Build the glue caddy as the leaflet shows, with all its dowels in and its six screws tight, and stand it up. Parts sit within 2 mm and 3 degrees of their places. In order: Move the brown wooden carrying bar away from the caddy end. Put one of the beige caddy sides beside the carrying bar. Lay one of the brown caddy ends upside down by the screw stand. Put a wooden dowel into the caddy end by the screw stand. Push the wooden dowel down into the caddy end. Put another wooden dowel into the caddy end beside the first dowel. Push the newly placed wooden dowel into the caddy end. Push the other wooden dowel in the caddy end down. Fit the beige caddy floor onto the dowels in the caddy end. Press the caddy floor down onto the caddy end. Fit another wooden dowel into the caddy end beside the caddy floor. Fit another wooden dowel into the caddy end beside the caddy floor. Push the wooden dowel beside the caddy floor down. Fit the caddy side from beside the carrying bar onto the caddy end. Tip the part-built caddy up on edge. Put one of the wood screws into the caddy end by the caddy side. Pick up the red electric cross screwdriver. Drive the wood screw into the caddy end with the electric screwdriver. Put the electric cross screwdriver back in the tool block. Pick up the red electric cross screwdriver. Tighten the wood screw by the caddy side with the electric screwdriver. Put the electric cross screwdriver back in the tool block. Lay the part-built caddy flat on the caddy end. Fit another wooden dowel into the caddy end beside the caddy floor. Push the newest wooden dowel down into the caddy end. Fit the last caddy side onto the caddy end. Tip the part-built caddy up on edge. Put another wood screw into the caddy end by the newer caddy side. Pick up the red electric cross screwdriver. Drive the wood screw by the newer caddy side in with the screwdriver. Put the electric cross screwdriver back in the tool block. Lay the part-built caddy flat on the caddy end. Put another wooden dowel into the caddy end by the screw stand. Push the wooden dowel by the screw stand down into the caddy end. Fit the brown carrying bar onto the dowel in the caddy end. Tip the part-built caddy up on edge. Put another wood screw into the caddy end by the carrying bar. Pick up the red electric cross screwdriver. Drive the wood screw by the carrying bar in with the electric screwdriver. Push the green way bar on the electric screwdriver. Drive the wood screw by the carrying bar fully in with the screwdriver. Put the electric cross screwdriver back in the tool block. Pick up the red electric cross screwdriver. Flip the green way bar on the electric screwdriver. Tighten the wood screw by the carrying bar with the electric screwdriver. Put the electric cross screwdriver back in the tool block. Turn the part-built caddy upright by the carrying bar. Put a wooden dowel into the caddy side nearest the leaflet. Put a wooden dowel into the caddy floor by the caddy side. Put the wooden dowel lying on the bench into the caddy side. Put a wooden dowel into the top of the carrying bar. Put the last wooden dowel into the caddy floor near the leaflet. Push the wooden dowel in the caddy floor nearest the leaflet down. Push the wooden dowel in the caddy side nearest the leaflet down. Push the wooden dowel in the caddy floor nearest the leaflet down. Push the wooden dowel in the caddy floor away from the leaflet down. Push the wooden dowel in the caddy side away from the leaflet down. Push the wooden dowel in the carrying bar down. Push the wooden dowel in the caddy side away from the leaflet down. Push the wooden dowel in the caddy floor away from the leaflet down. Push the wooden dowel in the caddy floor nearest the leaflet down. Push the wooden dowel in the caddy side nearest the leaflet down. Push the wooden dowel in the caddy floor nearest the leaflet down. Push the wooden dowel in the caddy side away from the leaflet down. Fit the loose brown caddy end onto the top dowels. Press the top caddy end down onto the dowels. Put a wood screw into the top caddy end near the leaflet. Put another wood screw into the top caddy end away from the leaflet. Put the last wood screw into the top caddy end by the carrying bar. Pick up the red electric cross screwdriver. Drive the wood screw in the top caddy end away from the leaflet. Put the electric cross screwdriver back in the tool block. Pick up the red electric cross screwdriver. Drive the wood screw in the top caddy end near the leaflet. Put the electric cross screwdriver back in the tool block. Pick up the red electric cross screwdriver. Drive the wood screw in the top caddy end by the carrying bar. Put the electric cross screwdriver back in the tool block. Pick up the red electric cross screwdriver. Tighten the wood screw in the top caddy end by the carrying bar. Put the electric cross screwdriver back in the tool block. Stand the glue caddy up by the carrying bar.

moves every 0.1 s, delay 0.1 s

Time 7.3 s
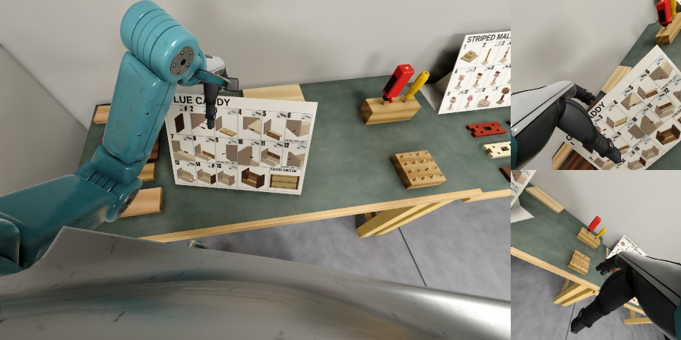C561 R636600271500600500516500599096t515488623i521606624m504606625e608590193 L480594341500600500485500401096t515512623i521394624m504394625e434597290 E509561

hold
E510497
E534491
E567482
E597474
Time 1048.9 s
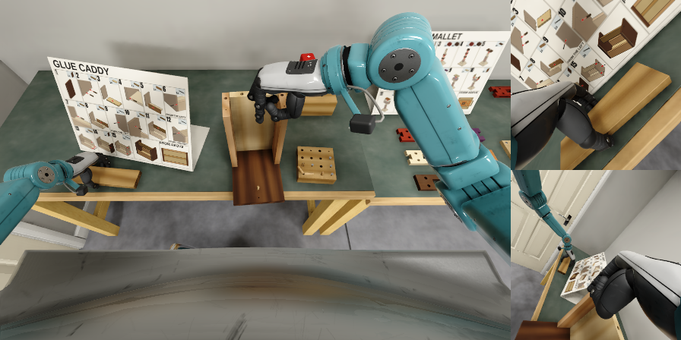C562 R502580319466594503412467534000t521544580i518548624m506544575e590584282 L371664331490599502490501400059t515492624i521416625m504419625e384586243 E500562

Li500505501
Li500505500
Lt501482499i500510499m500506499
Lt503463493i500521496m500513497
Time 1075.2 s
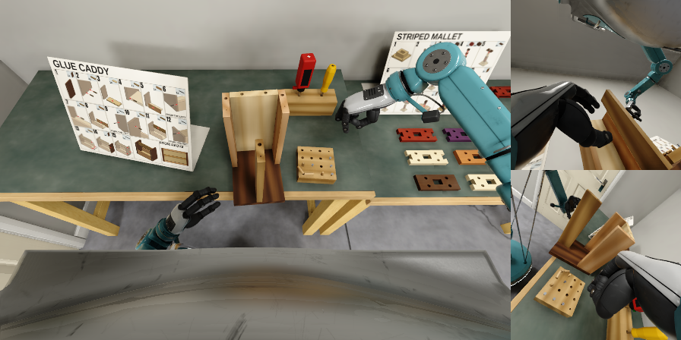C562 R561619343499600500401499517000t521544580i518548624m506544575e607576276 L472638299585506553495600497052t515486624i521420625m504420626e437610230 E500562

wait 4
R500499501
hold
hold
hold
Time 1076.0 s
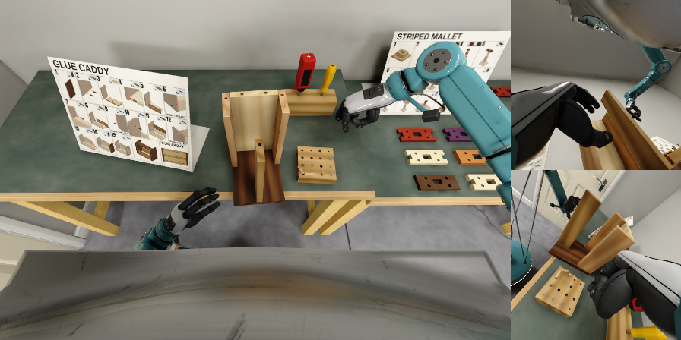C562 R561619344499600500401499517000t521544580i518548624m506544575e607576276 L472638299585505553495600497052t515487624i521419625m504420625e438610230 E500562

R499502500 L501502500e497501500
R499508501e497511501 L501507500e497507499
R499516500e496521501 L500515500e499515499
R500523500e498526500 L500522500e500520501
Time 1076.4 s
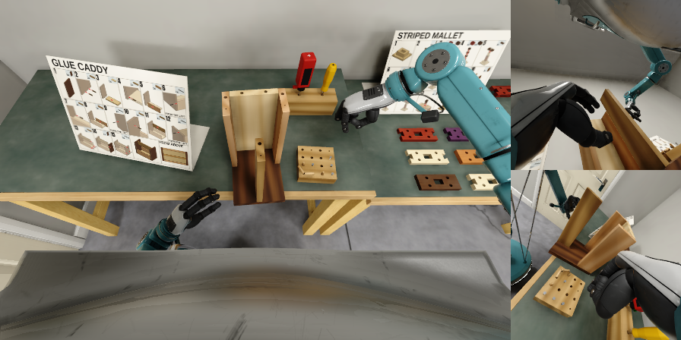C562 R561620344499600500401499517000t521544580i518548624m506544575e606577276 L472639299585506553495600497052t515487624i521419625m504420625e437610230 E500562

R500527501e499526500 L500527500e499522506
R500525500e499525501 L500526500e499521505
R500521500e500524501 L500522500e497521501
R500521500e501523501 L500521500e494520499
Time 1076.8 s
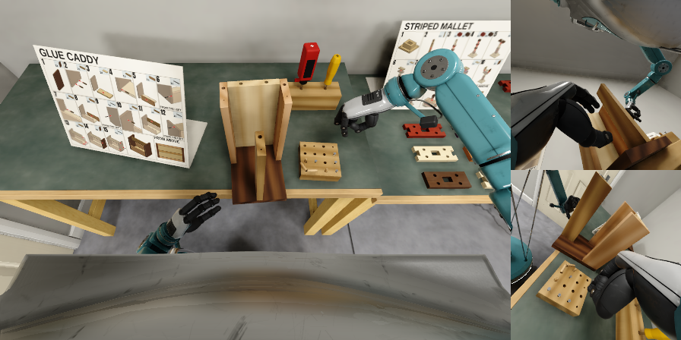C562 R561623340499600500402499518000t521544580i518548624m506544575e605582272 L472643296585505552495600497052t515487624i521419625m504420625e435613229 E500562

R500522500e501523501 L500521500e495520499
R501520500e502522501 L500520500e498520499
R501519500e502522501 L500520500e500520499
R500518500e502522502 L500519500e500520498
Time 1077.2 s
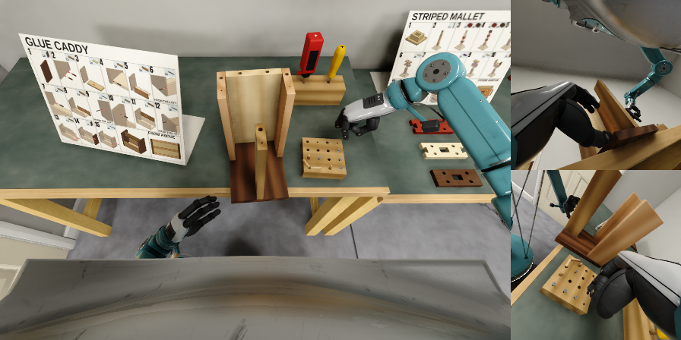C562 R565622337499600500402499518000t521544580i518548624m506544575e610582269 L476642293585506552495600497052t515487624i521419625m504420625e438611225 E500562

R499513500e503521502 L500513500e500520493
R500505500e502512502 Le500512493
hold
hold
